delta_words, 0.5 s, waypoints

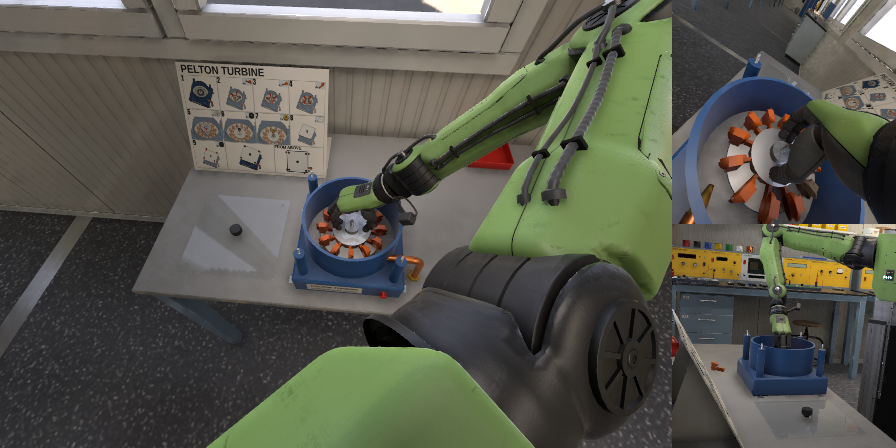R 39 575 365, 0 100 0, -98 0 22, 48, tips 15 15 124, 24 78 126, 7 79 125, -10 41 66. Base. Head -37 57. Camera 684, 0 84 54, 100 0 0

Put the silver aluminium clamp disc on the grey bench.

R right 0 close 17t500507500i500489500m500490500r500500500 B500500500
